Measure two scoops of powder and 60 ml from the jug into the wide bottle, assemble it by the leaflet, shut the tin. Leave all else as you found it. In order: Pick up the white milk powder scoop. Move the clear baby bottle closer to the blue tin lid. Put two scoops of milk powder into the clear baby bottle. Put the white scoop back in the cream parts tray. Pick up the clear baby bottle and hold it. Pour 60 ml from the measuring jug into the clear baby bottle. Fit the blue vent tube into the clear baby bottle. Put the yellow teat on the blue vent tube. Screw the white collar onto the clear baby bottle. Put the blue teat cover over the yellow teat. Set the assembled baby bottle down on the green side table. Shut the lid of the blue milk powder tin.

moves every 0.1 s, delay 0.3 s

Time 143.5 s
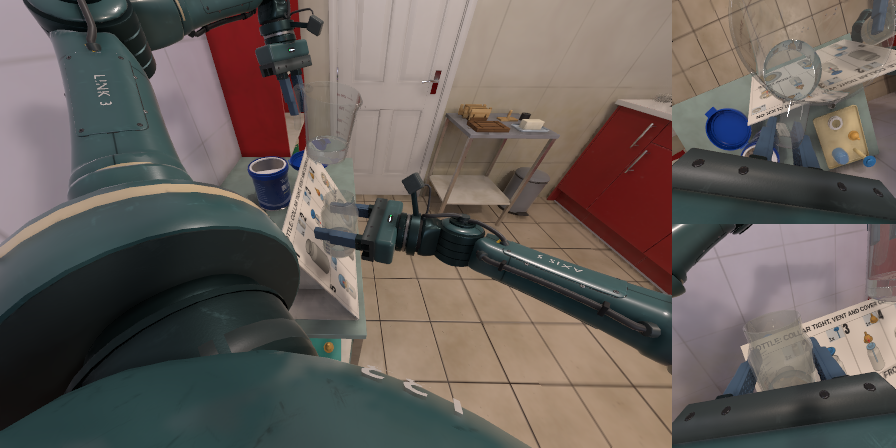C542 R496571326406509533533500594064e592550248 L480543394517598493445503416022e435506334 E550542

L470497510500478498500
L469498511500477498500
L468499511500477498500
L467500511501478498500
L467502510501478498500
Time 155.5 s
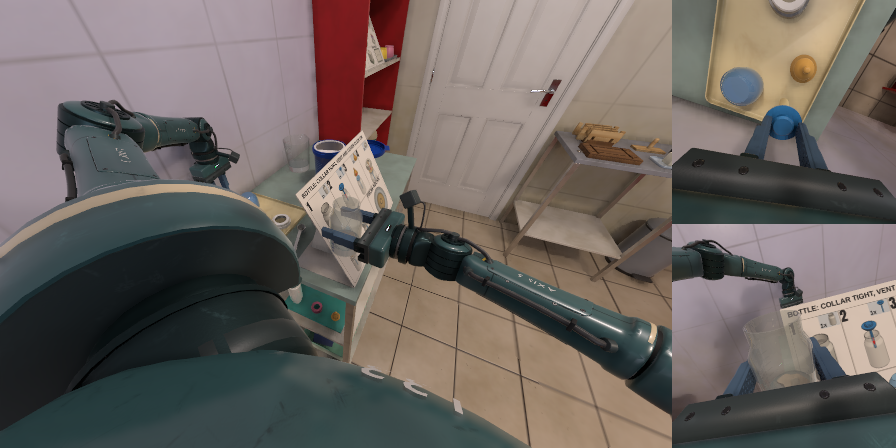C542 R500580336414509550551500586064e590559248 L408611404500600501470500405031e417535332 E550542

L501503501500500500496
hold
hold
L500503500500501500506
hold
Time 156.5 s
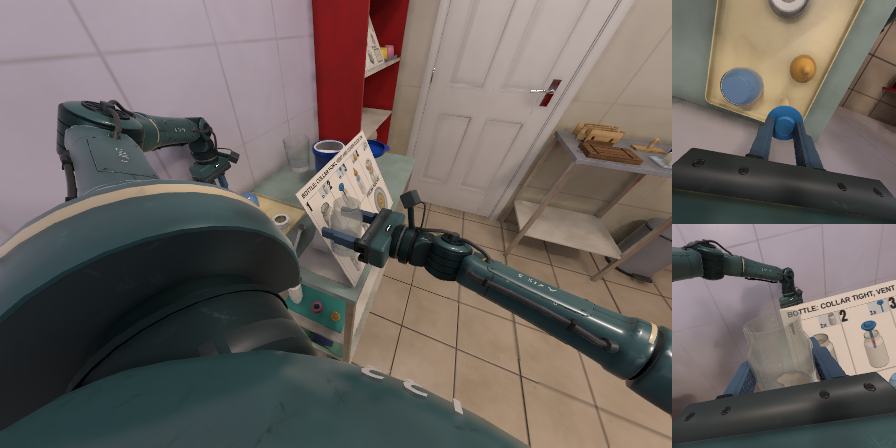C542 R500580336414509550551500586064e590559248 L408611403500600500469500405027e417535332 E550542

L500462500499500500500
L501463498
L508464490500503499506e490488487
L516466480500507499500e486480478
L522470470500511500500e484474471
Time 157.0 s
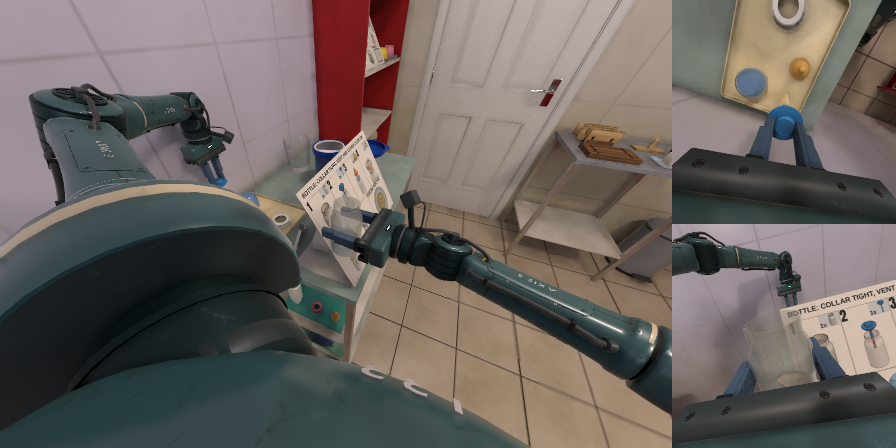C542 R500580336414509550551500586064e590559248 L408597404500600500470500405027e415531330 E550542

L527473463499513500500
L530475460499515499500
L531475459500516499500
L532475460500518499500
L532475460499518499500
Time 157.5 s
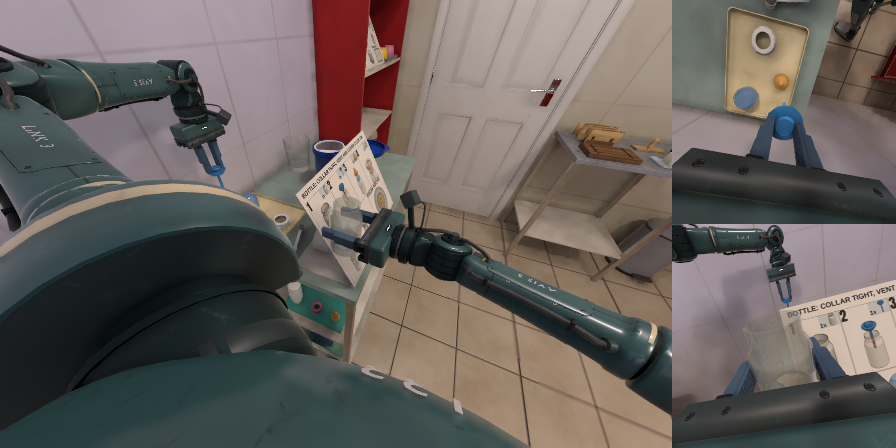C542 R500580336414509550550500586064e590559248 L418578390499600500454500411027e409520318 E550542

L533476461499519499500
L534477463499519500500
L537478464500519500500
L539478465499519499500
L541479467499518499500
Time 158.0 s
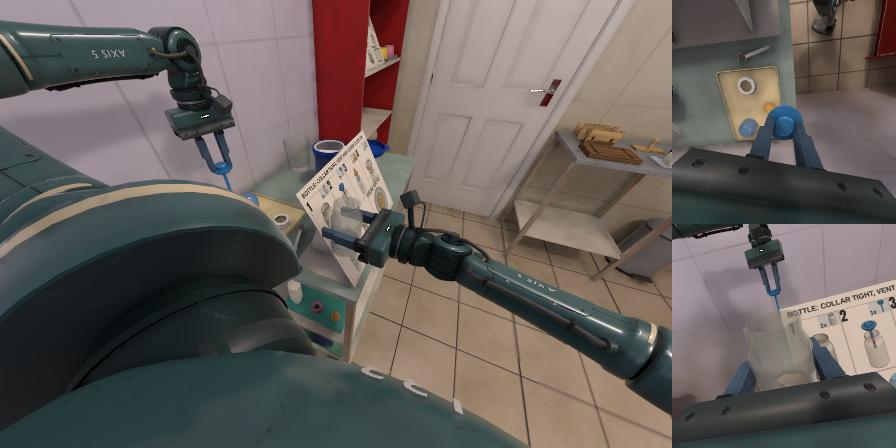C542 R500580336414509550550500586064e590559248 L435566369500600500428500431027e404511302 E550542

L543480470499517499500
L545481472499516499500
L547481473499515499500
L548482476500514499500
L549483478500513499500e518490526
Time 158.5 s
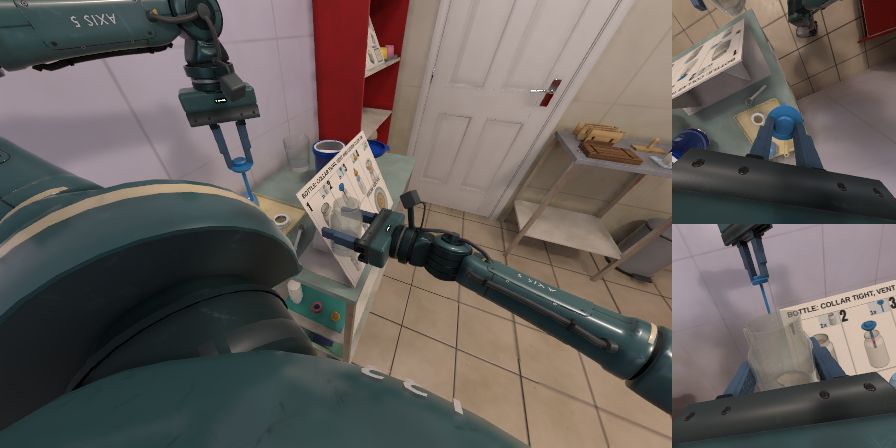C542 R500580336414509550551500586064e590559248 L456554352499600500409499458027e404508298 E550542

L550484480499511499500e524485527
L552485481499510499500e530478524
L552485483499509498500e534474519
L552485484499508498500e538469513
L550491485499507498500e539471509
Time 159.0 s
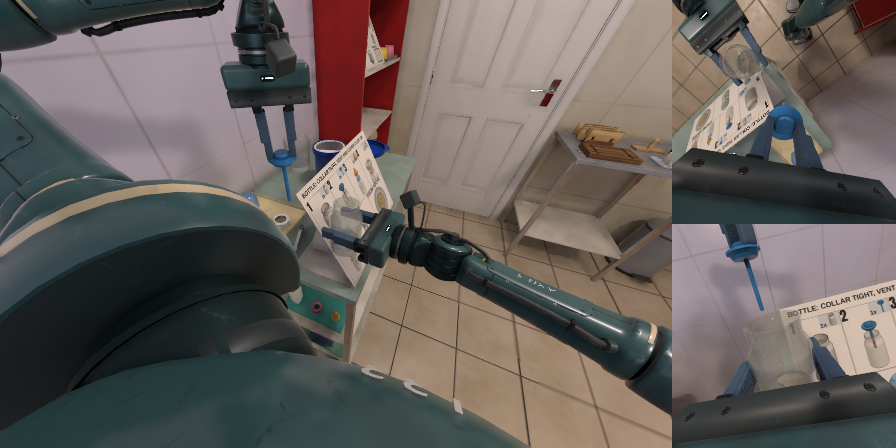C542 R500580336414509550551500586064e590559248 L481545340499600501402499480027e412503310 E550542

L545499487499507499500e535481513
L528515493e520500519
L511530498
L502538500
L501537500
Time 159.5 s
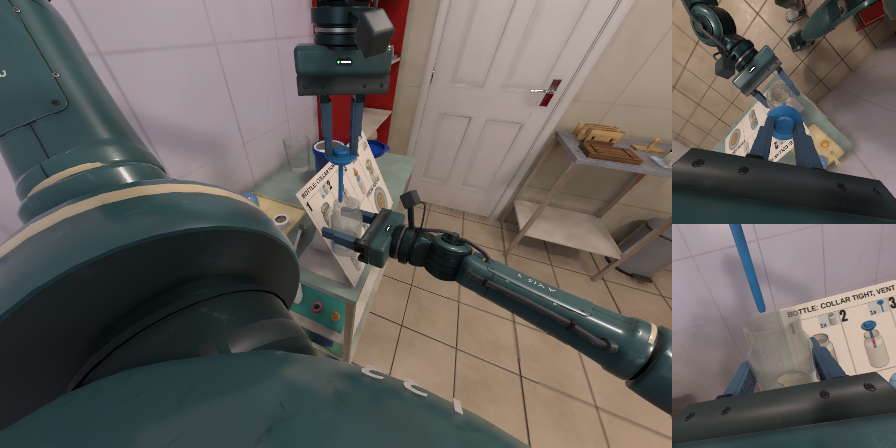C542 R500580336414509550551500586064e590559248 L506542332498600500400498494027e431489317 E550542

L502531500
L501524500
L500513500
hold
hold
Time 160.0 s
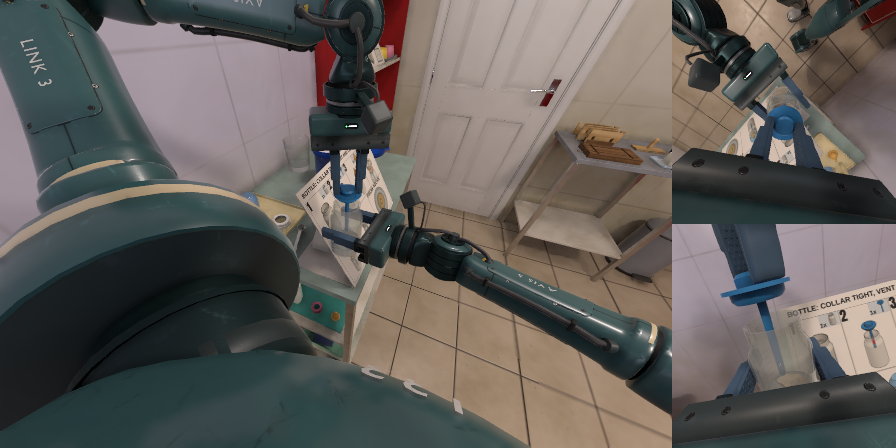C542 R500580336414509550551500586064e590559248 L507560332499600500400499494027e433494324 E550542

hold
hold
L500500501
L500501503
L500502504
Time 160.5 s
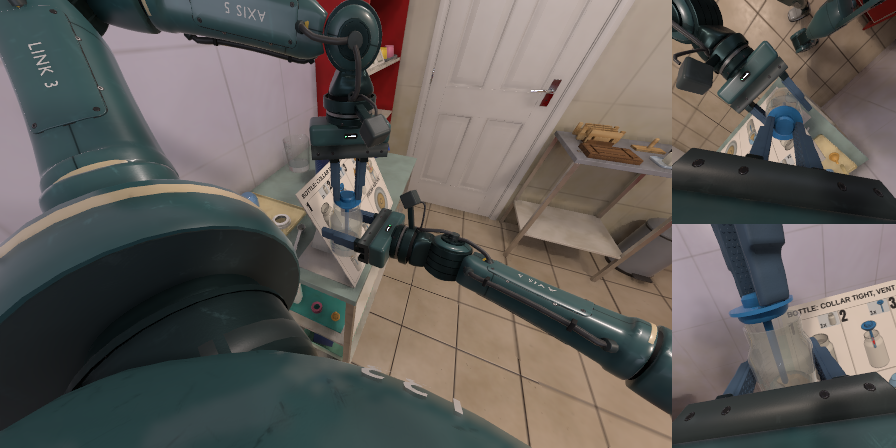C542 R500580336414509550551500586064e590559248 L507562332500600500400500494027e433495325 E550542

L500502503
L500503502
L500503500
L500504500
L500504500
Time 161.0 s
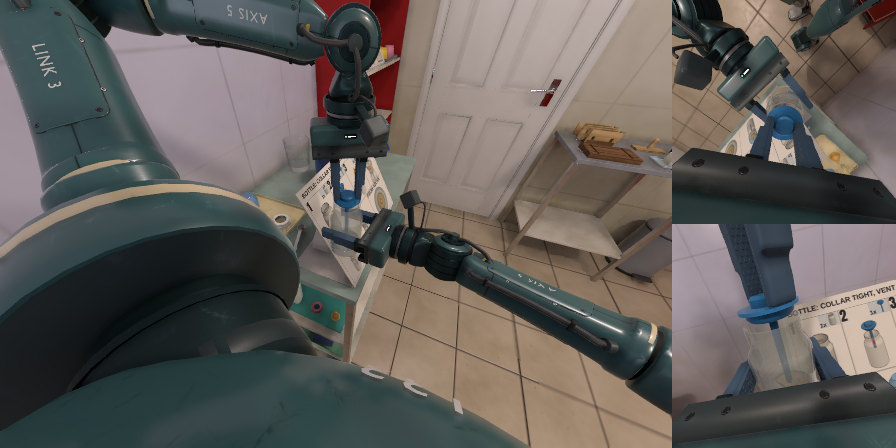C542 R500580336414509550551500586064e590559248 L507563333500600500400500494027e433495325 E550542

L499504500
L500503500
L500503500
L500503500
L500504500
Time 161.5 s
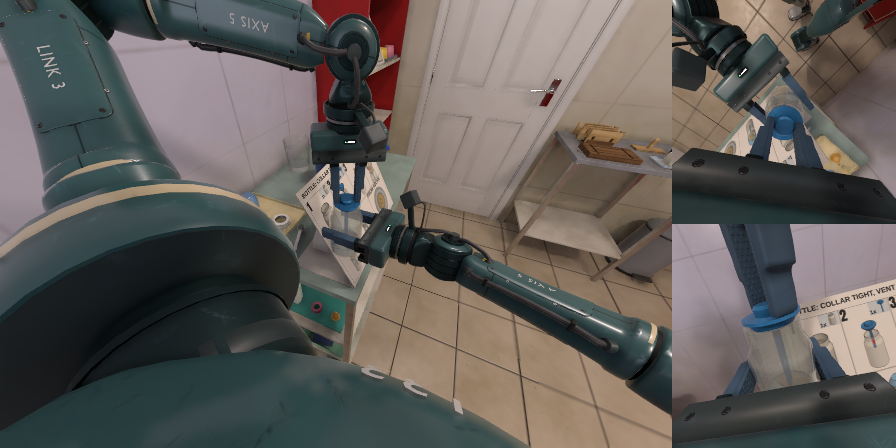C542 R500580336414509550551500586064e590559248 L507565333500600499400500494027e433496326 E550542

L500504500
L500505500
L500506500
L500507500
L500508500
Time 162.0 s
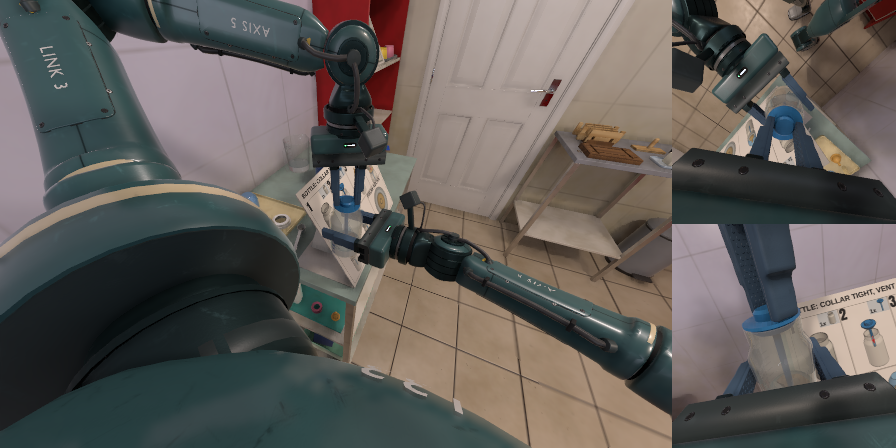C542 R500581336414509550551500586064e590559248 L507566333500600500400500494027e434496326 E550542

L500508500
R500500500500500500500 L500500500
hold
hold
hold
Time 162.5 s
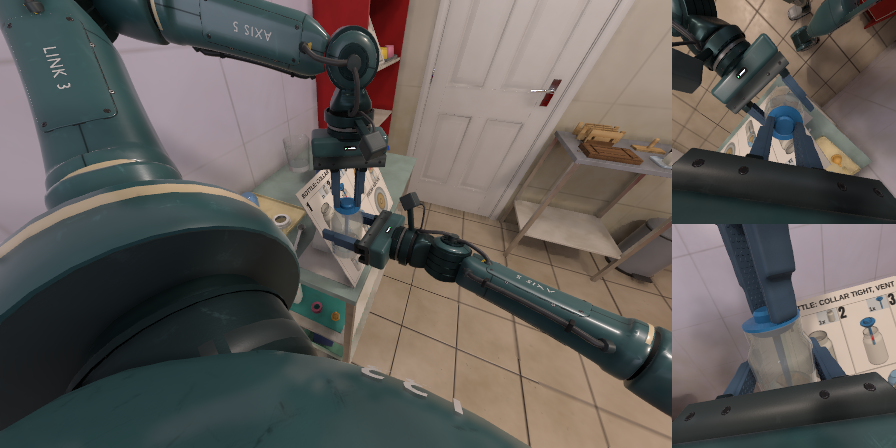C542 R500582336414510551551500586064e590560248 L507567333500600499400499494027e434496327 E550542

hold
hold
hold
hold
hold
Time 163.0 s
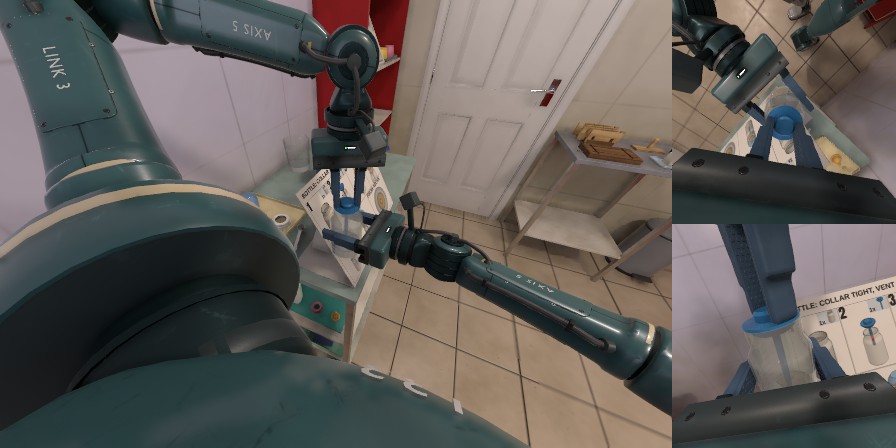C542 R500581336414510550551500586064e590560248 L507567333499600499400499494027e434496327 E550542

hold
hold
hold
hold
hold
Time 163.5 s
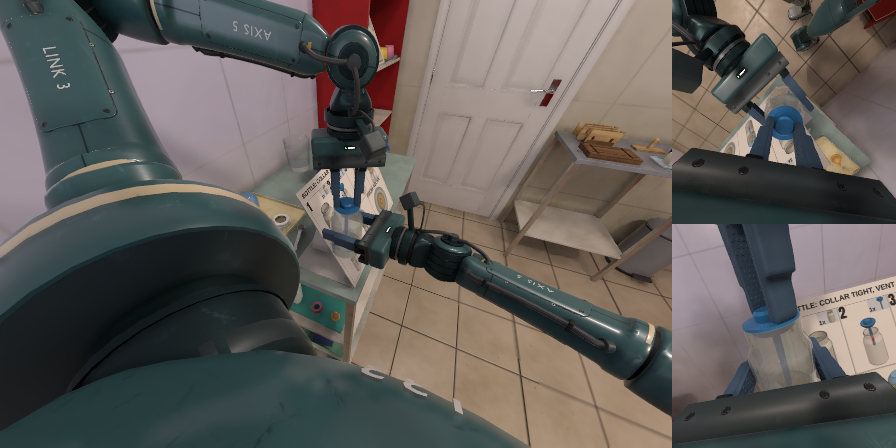C542 R500581336414510550551500586064e590560248 L507567333499600499400499494027e434496327 E550542

hold
hold
hold
hold
L500500500500500500515
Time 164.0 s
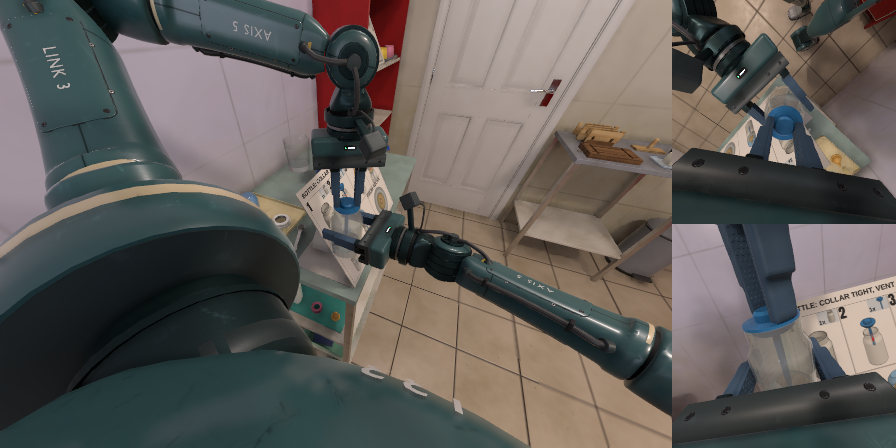C542 R500581336414510550551500586064e590560248 L507567333499600499400499494027e434496327 E550542

hold
hold
hold
hold
L499492500
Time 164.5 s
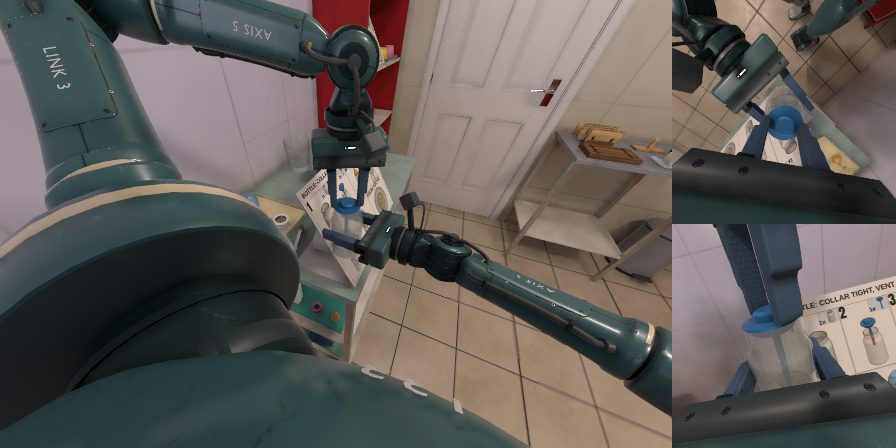C542 R500581336414510550551500586064e590560248 L507567333499600499400499494042e434496327 E550542

L499481500500500499512
L490476507500495499500
L476479517500488500500
L464489525500482501500e471515488
L458499529500478501500e470517486
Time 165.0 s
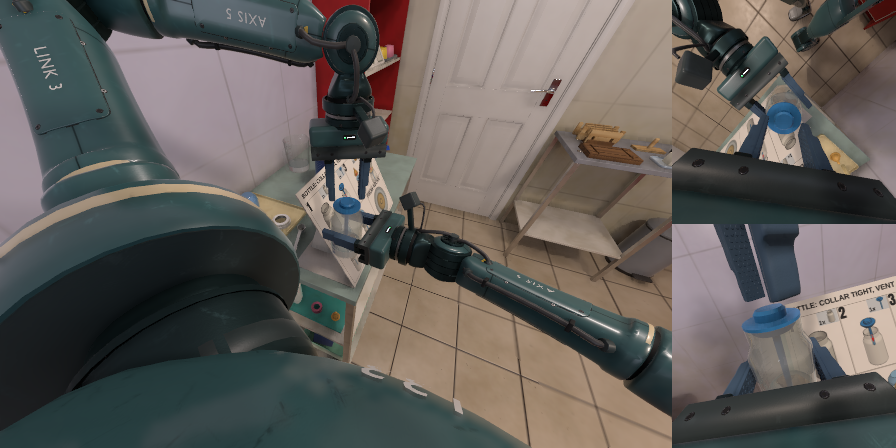C542 R500581336414510550551500586064e590560248 L507561334500600500400500493047e433496326 E550542

L455507531500475501500e472516484
L455513531500474501500e477510481
L456518532500473501500e483503480
L457523531501472501500
L459528530501472501500
